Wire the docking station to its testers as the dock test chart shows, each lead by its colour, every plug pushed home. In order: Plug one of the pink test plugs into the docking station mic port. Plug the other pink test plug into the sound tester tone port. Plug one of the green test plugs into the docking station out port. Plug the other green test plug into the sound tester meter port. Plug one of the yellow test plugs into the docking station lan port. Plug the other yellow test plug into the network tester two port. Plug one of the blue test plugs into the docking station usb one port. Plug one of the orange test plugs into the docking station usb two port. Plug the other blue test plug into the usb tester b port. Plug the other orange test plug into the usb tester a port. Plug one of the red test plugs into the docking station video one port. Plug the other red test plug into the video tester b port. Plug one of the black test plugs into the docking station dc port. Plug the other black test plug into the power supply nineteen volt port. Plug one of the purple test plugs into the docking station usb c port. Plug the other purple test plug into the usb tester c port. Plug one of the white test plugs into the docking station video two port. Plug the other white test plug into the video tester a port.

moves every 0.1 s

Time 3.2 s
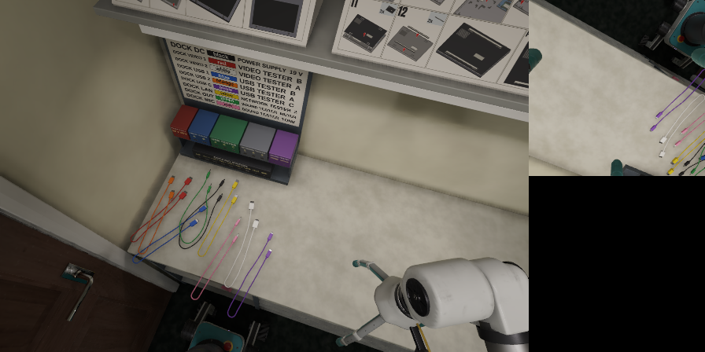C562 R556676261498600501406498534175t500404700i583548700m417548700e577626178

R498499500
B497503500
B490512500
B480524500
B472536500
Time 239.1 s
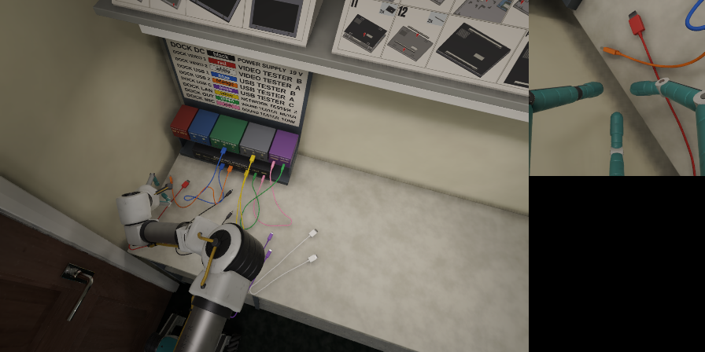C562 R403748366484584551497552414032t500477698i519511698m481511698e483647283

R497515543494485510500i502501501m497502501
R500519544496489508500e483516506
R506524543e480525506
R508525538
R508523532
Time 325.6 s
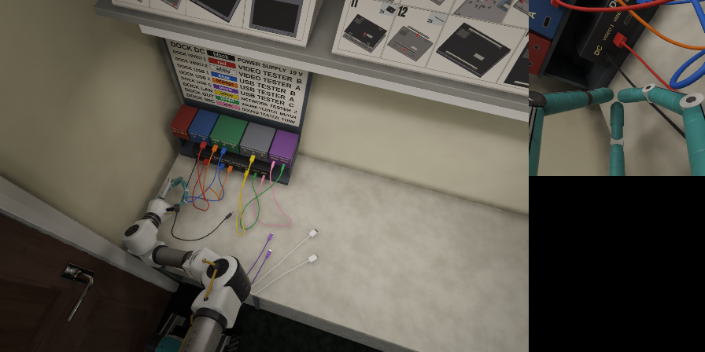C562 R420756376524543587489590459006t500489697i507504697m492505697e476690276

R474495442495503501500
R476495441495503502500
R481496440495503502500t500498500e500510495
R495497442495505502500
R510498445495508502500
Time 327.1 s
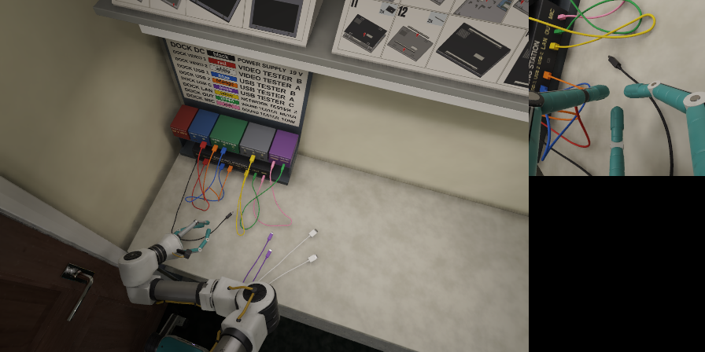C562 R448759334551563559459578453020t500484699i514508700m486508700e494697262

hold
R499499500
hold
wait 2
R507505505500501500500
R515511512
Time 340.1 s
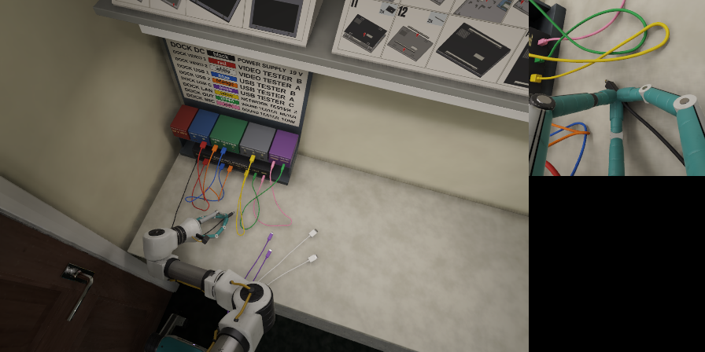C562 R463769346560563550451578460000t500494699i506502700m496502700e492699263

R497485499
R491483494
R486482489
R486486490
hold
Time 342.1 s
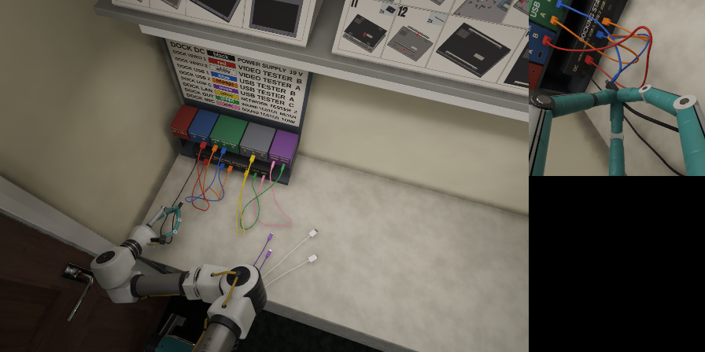C562 R422741345533555577478584450000t500494699i506503699m496502700e486690272

R462474539503487499500
R474478548503490499500
R485482555
R497486558501497500500
R507490558501498500500
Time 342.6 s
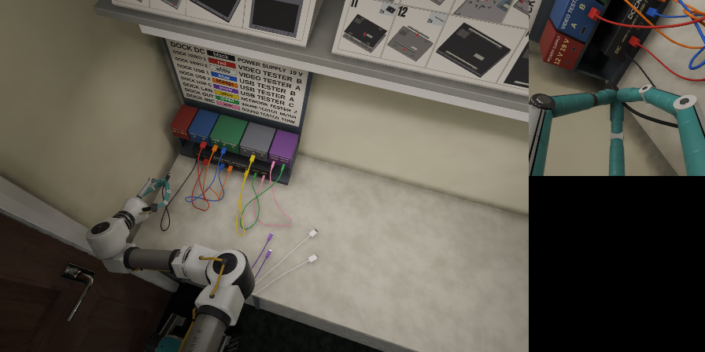C562 R413733368525552582485585450000t500494699i506503699m496502700e479682278

R514493559
R517495559501498500500e497486506
R516496556
R513499549
R510500538
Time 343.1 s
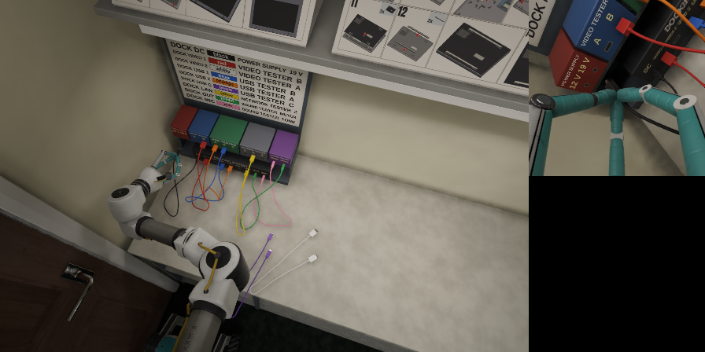C562 R420732392524552582486586450000t500494699i506503699m496502700e476676281

R508501529
R505501521
R503502515
R501502508
R500501503
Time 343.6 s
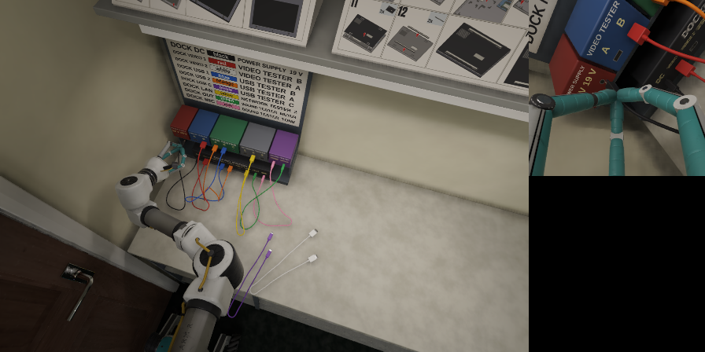C562 R422733400523552582486586450000t500494699i506503699m496502700e472676282

hold
hold
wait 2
R497500502501500500500
R496501505501500499500
R494501507502500499500
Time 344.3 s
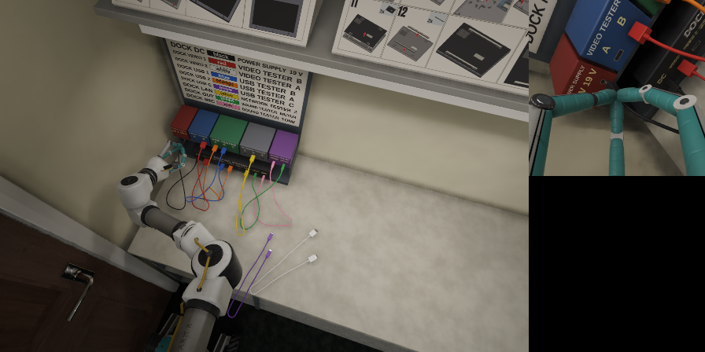C562 R422733402523551583486586451000t500494699i506503699m496502700e471677283

R494501507
R496501506
R498502506
R499502505
R498502505
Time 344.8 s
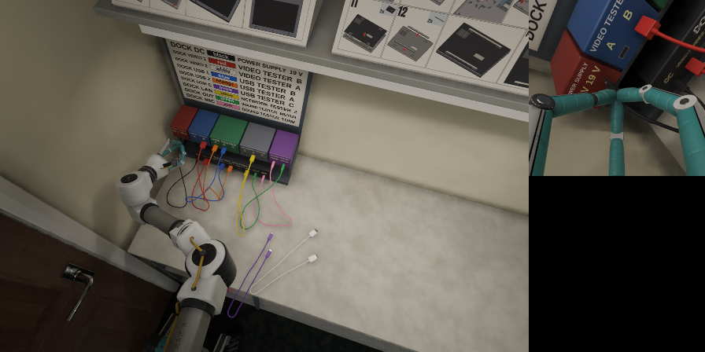C562 R421735405524550583486587452000t500494699i506503699m496502700e468678283

R499500504
R499499504
R500498504i494497498m506496497
R500498504
R501498504
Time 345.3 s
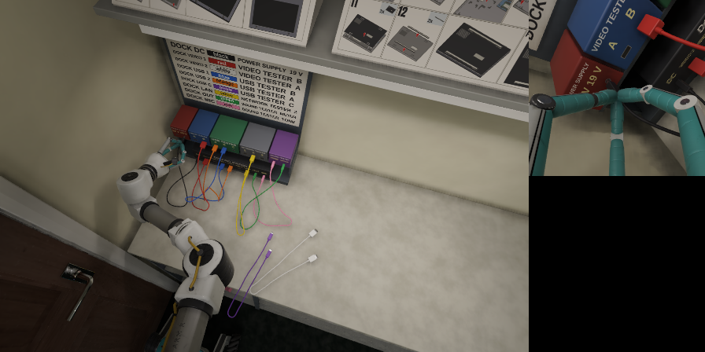C562 R421735406524550583486587452000t500495699i506504700m495503700e466678283

R501498504i493496498m507495497
Ri493495497m508495497
hold
hold
R502497503
R504495504
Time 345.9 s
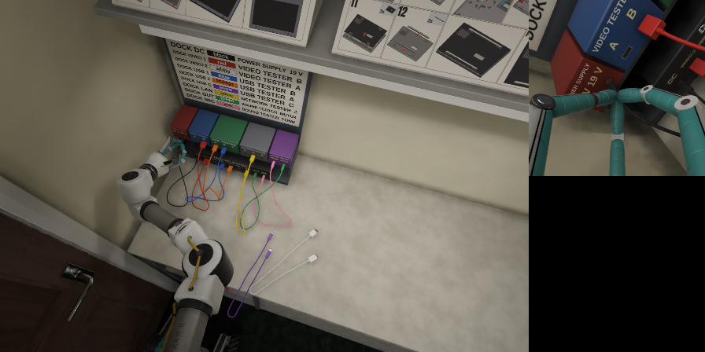C562 R421735407523550583486587452000t500495699i506504700m495504700e466678283

R505495505501501502500
R506496506502501504500
R505497507500501499500
R504498507499500493500
R502497506499500494500i492495497
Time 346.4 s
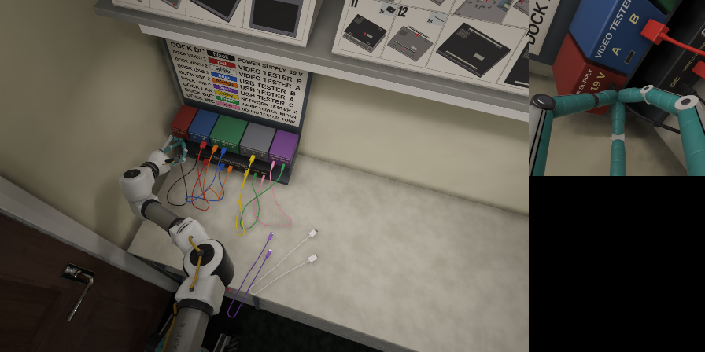C562 R422734408523550583486586451000t500495699i506504700m495505700e466677284

R504497506501501499500
R505497507
R506497507
R505497508
R505497508
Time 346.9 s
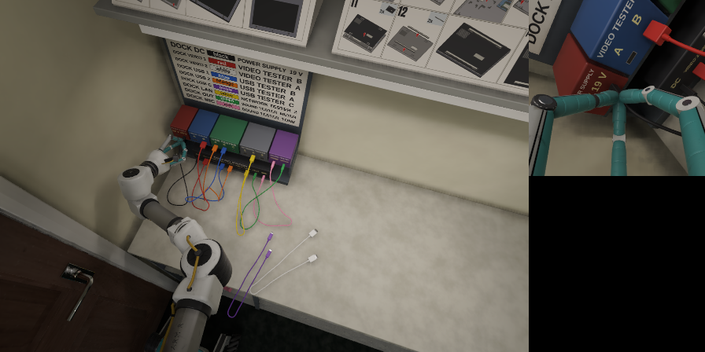C562 R422733408524550583486586451001t500496698i506506700m495506700e465677284

hold
R506498508
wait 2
R504500504t500500499i494493498m506492497
R502501500t500493500i501497499m499497498
R500501497t500486501i509502500m491501499
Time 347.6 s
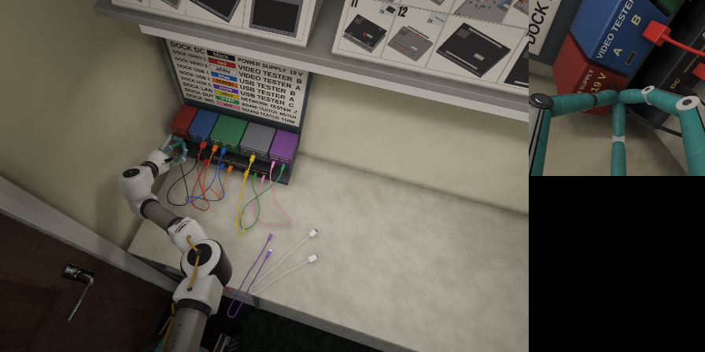C562 R422734408524550583486586452004t500492698i506505699m493506699e466677284

R499500495501500500500t500485502i512505500m488504500
R496497491i511505501m489505501
R495492490i505502500m495503500e505494501
R493486490t500499500
R493484491m501500500
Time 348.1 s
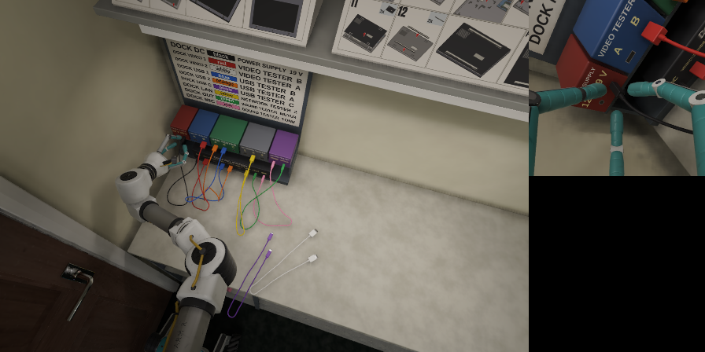C562 R421731405524550583486587452029t500480700i518510699m482510699e468676284

R493487493
hold
hold
hold
R501496484499501500500t500503500i498499500m502498500
R503494468498502501500t500504499i495498499m505497499
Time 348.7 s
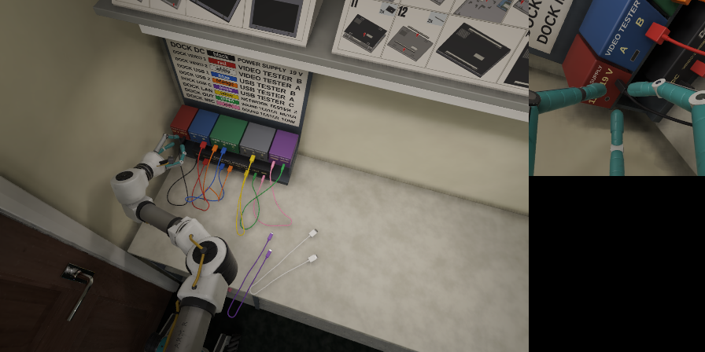C562 R420729404524550583486587452028t500480700i518510699m482510700e469674284

R506491451497504502500t500514495i483490494m517490494
R508490442496505502500t500501500i499500500m501499500
R511489438495505502500t500508498i492495497m509495497
R514490437495505502500t500494502i507504503m492505503
R522493440495506502500e535499485
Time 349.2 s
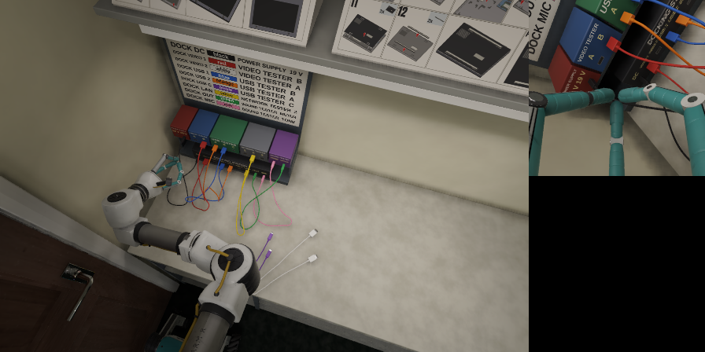C562 R424726381526555579481584449005t500490697i508504696m493504697e484674279

R530497445495506502500t500494502e538499482
R541501452495506502500m498501501
R548503457495506502500
R553504462495506502500
R554504465495505502500
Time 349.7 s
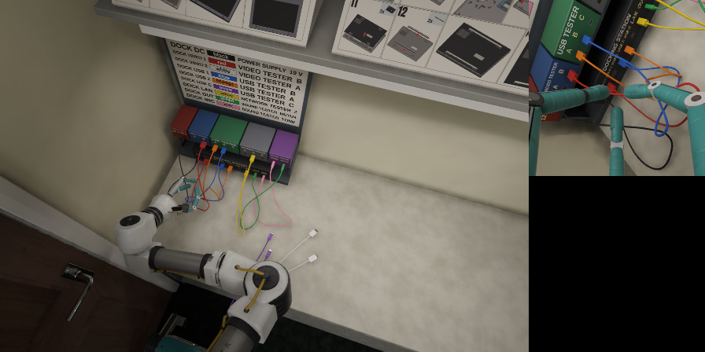C562 R442726357531562573473579445019t500484699i514508699m486508700e502674269

R555504466495505502500
R555505465495505502500
R554506464495506502500
R554508465495506502500e540492456
R555507466495505502500
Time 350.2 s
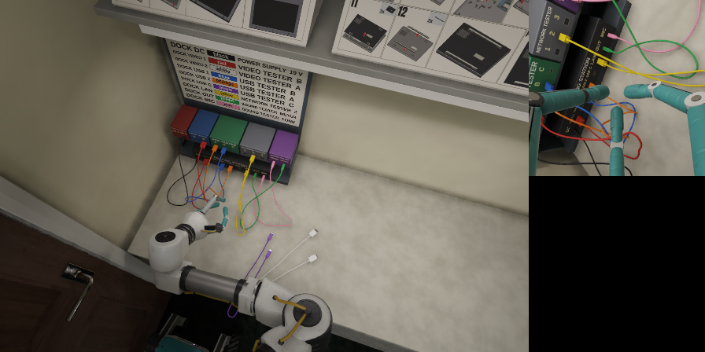C562 R467730341533568565466573441019t500484699i514508699m486508700e521673251

R557506467495505502500
R555505466495505502500
R554505466495505502500
R553507467495505503500
R555510470495506503500
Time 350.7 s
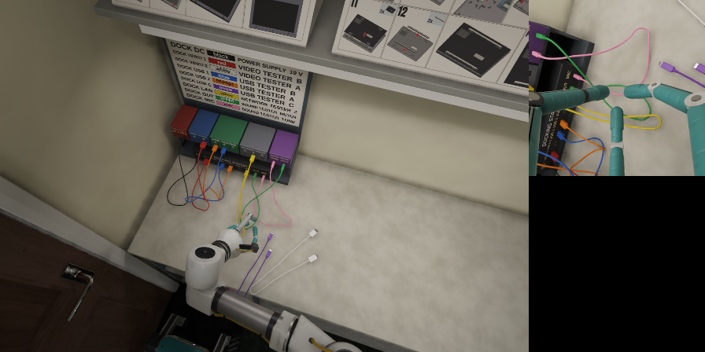C562 R492733326535574558459568439019t500484699i514508699m486508700e536668228

R557516475495506502500
R558522481495505502500
R557528490495505502500
R554532498495505503500e506495477
R550533506495505502500
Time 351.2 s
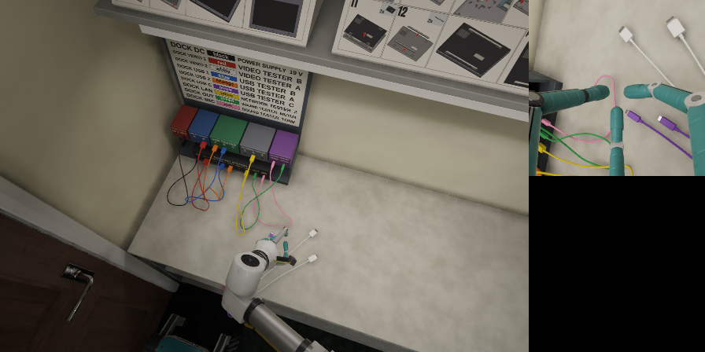C562 R515742318536579550452562438019t500484699i514508699m486508700e541666210

R546531510496504502500
R539527509497504502500
R532522506498503501500
R519513503
R508506501499501500500
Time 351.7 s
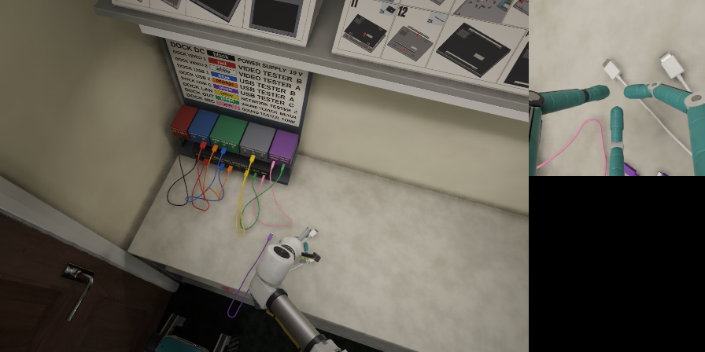C562 R535756321537582543446557438019t500484699i514508699m486508700e541667210

hold
hold
hold
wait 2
R506505506500501500500t500497500i503502500m498501500
R514511513500503500500
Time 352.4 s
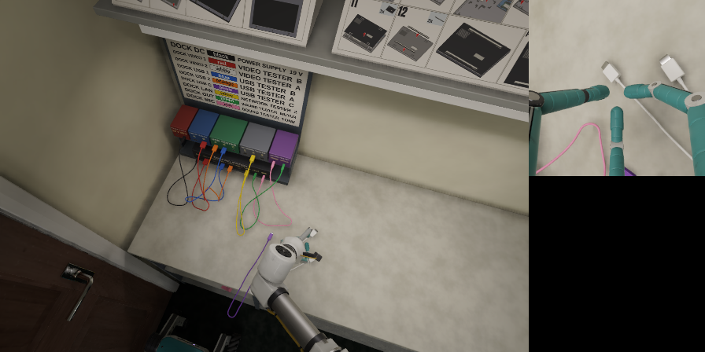C562 R535757321537583543446556438020t500484699i514508699m486508700e541667211

R520518520500504500500m498501500
R520519523500505500500
R517518521500505500500
R513515516501504500500
R509513511
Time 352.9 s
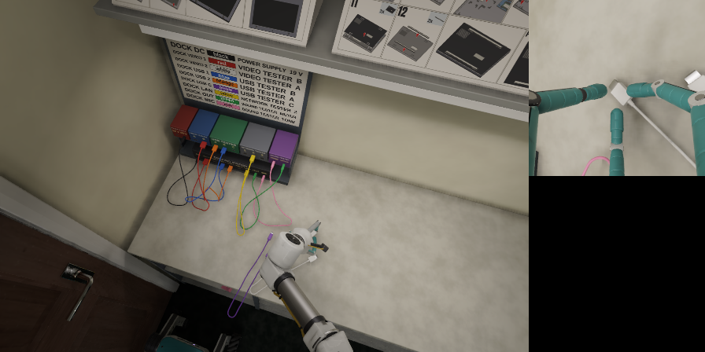C562 R544765329539583540441556441025t500481699i517510699m484509700e538671220

R507511507
R504508505
R502506503
R500503501
hold
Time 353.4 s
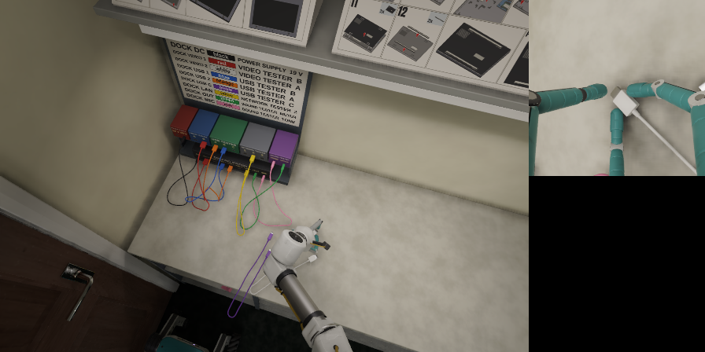C562 R546770333539583540441556442025t500481699i517510699m484509700e537674222

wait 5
R500498499
hold
hold
hold
R498498499t500502500i498499500m503499500
R497497498500499499500t500504500i497498500m505497500
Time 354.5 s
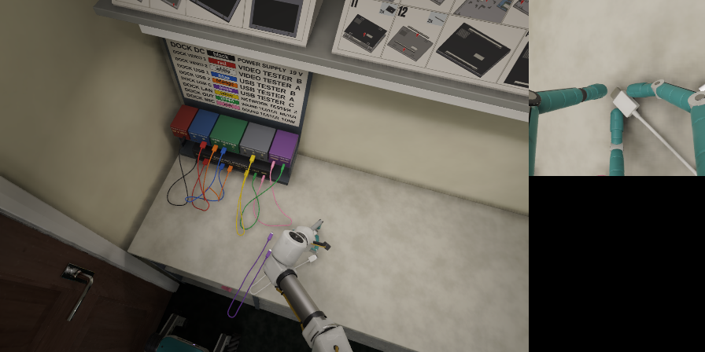C562 R547770332540583540441556442025t500481699i516510699m484509700e537674222

Rt500504500i497498500
Rt500501500i499500500m501499499
Rt500503499i494497498m506497497
Rt500503499i493497498m508497497
Rt500504499i492496498m508496498
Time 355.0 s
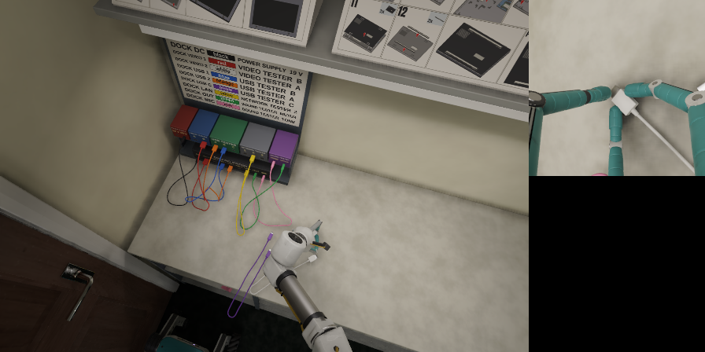C562 R546769332540582540442557442017t500487698i515507699m487506699e537674221

hold
R498496500m507498498
R497493499
R493492497500499500500
R488492493500498500500
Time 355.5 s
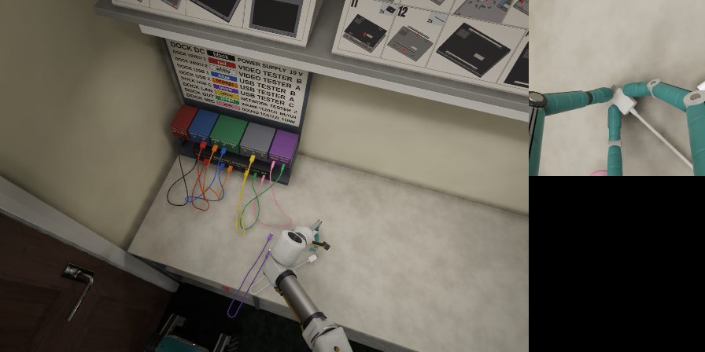C562 R546768332540582540442557441014t500489698i515506699m487504699e537673221

R480492490500497500500e503494495
R474492488500496500500
R468493486500495500500
R465496484500495500500
R465500483500495500500
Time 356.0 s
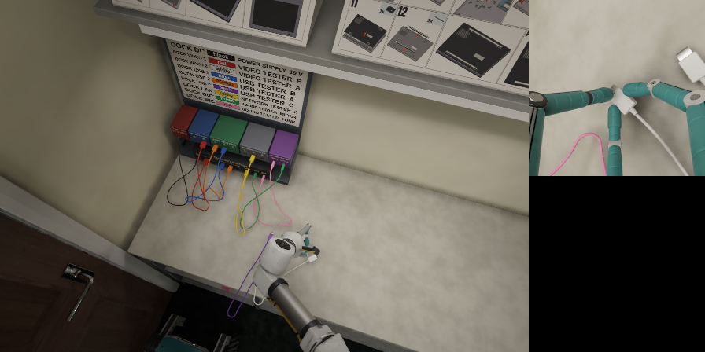C562 R535766327537582543446557438014t500489698i515506699m487504699e538671218

R467503484500495500500
R473505487500496500500
R480506490499497500500
R487506494
R492506497
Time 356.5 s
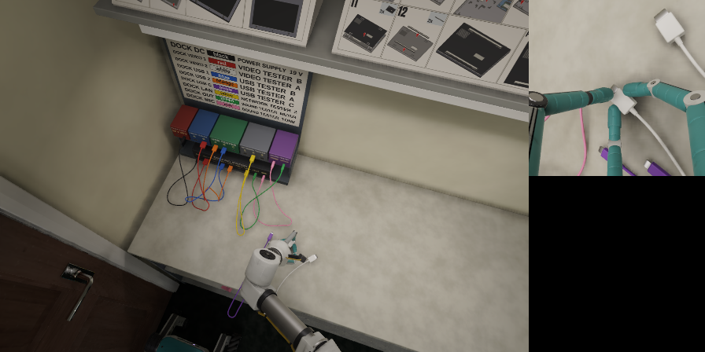C562 R525768322535583544449556435014t500489698i515506699m487504699e538673216

R496505498
R498502499
hold
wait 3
Rt500499500i494499498m506500498
Rt500496500i497501499m502502499
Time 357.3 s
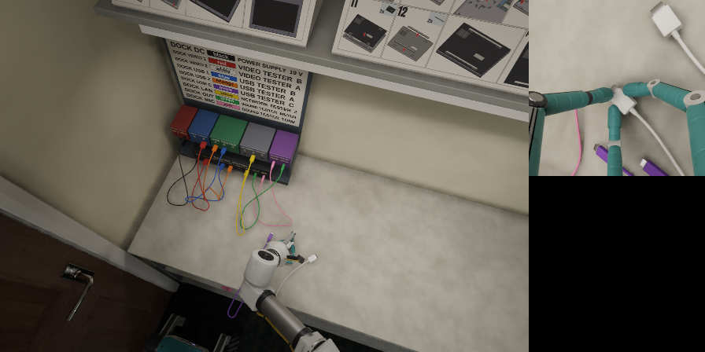C562 R523770322534583544449556435015t500489698i515506699m487504699e538674217

Rt500492501i501504500m497505500
Rt500492501i503504500m495506500
Ri503503500m496505501
hold
Rm499500500
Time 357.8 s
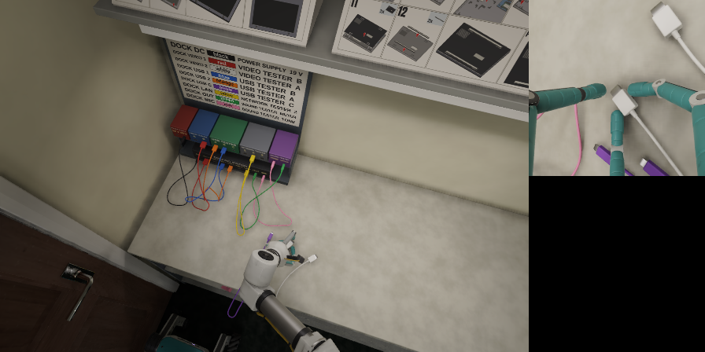C562 R523769322534583544449556435029t500480699i518510699m482511699e538674217

hold
R498495498501499500500
R497490497501498500500
R493483495500497500500
R488480493500496500500
R479481493500494500500
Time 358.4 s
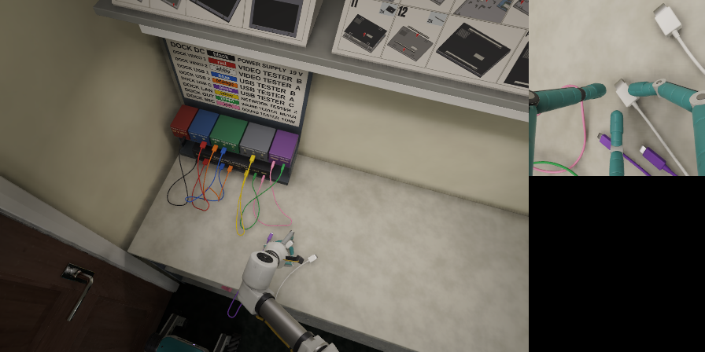C562 R521764320532583546452556433029t500480699i518511699m482510699e539672214

R469485495500493500500
R459490495500491500500
R452493494500490500500
R452495492500491500500
R458495492500492500500e497502508
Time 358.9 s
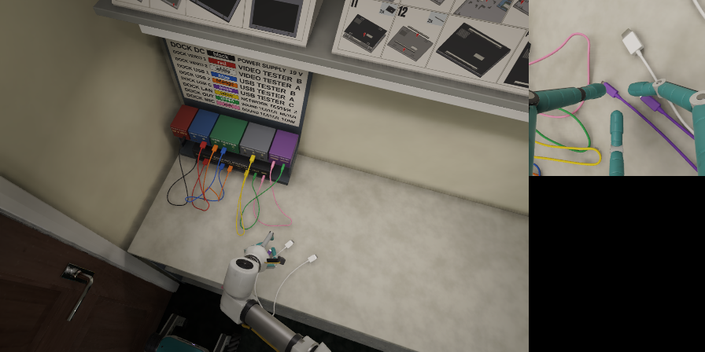C562 R502761318526583550461556427029t500480699i518511699m482510699e538673216

R470497494500494500500
R483497497
hold
hold
hold
R504503507t500502500i498499500m502499500
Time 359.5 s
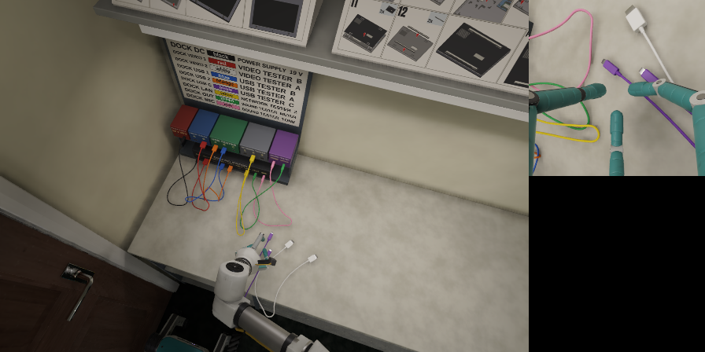C562 R497760317524583551464556426029t500480699i518511699m482510699e538673218

R510508514500501500500t500504500i496498500m504498500
R514512520
R516513522t500504499i495497498m505497498
R513513519500501500500t500512496i485491494m515491494
R511511515t500502499i497498499m503498499
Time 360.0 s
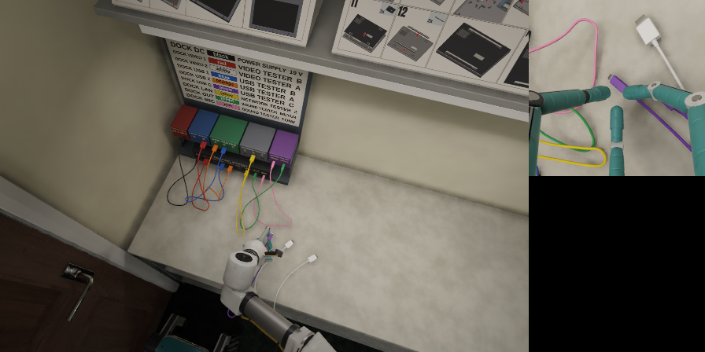C562 R503765325524583550463556426010t500488697i510505697m491505697e536675221

R508510509t500506499i492496498m507496498
R505509506t500493503i508505504m492505504
R502508503
R501506502
hold
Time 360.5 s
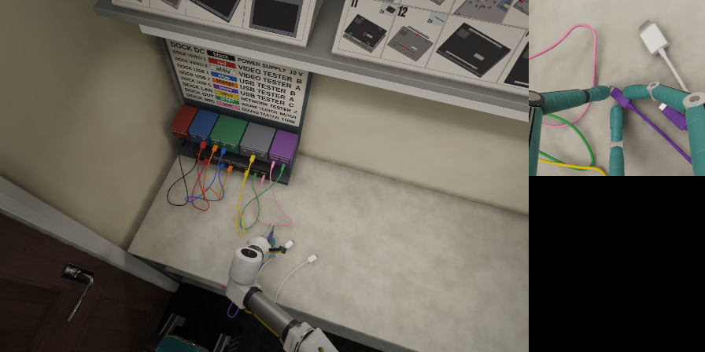C562 R505770328525583550463556426018t500484699i513508699m487507699e535676223

R499501499
Ri501501500m499501500
hold
hold
R499500498t500502500i498500501m502500501
Rt500505500i497499501m503499501
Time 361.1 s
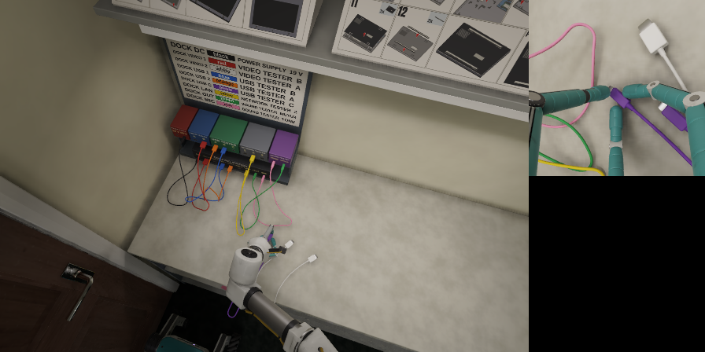C562 R505770328525583551463556426016t500485699i513506699m487506699e535677223

R498500498500501499500i496499500m504499500
Rt500505500i495499500m505499500
R498500499t500503499i494498498m506498498
R499500499500500500500t500503498i492497497m508498497
Rm507498497
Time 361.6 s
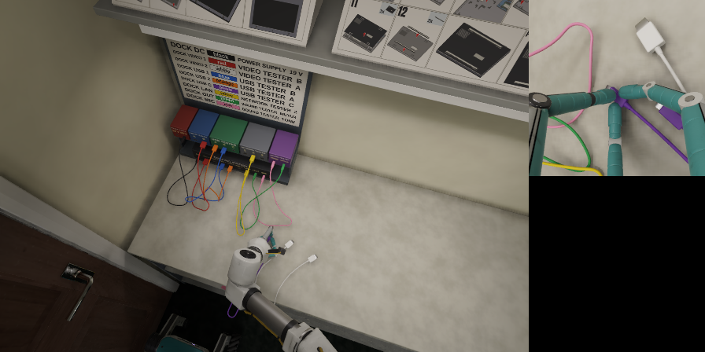C562 R505771328525583550462556426007t500492698i510503699m489503699e535677223

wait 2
R499498500
R499496500
R500493500
R499490500
R498488500
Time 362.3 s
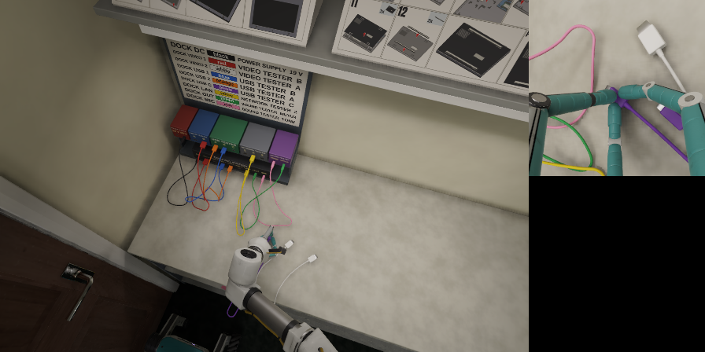C562 R506769328525583550462556426006t500493697i510503699m489503699e535676222

R498486500
R499485499
R499488499
hold
hold
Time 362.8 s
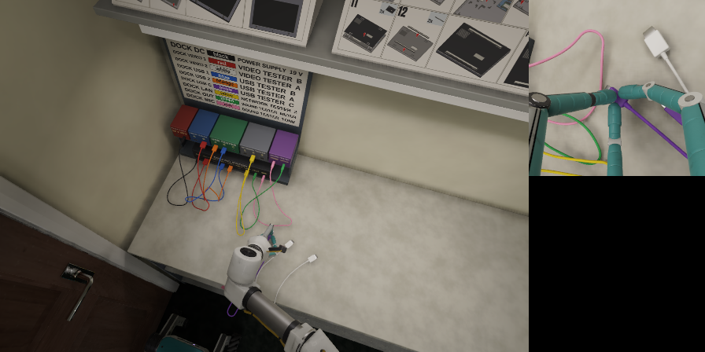C562 R505765328525583550462556426006t500493697i510503699m489503699e536674222

hold
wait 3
R510491496499507500500
R521485492499515501500
R530484489499521501500
R532492486498522501500
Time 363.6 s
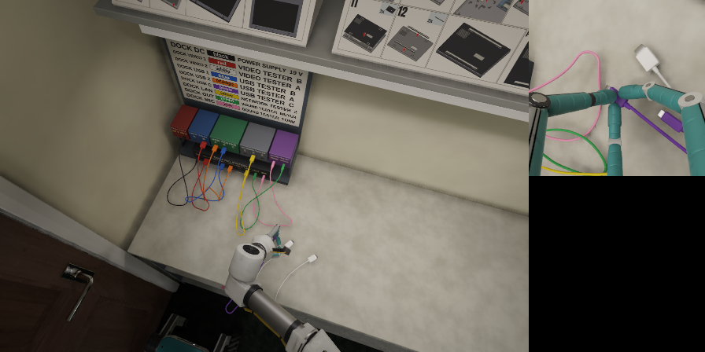C562 R512761325531583546452555432006t500493697i510503699m489503699e537673221

R528502488498520501500e501497500
R522509490498516501500
R514513494499511500500
R507513496
R502512498
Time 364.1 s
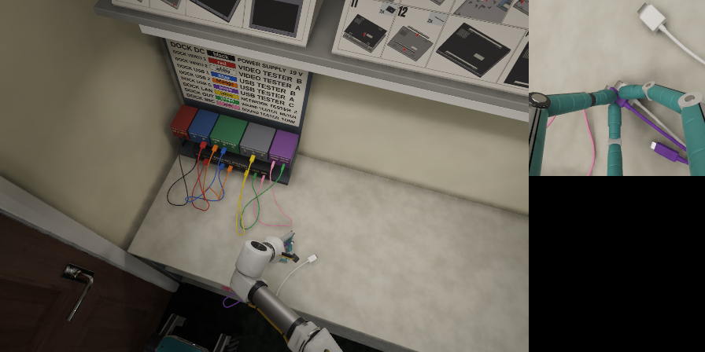C562 R521764321539585536438553443006t500493697i510503699m489503699e537673221

R500509498
R499506499
hold
hold
hold
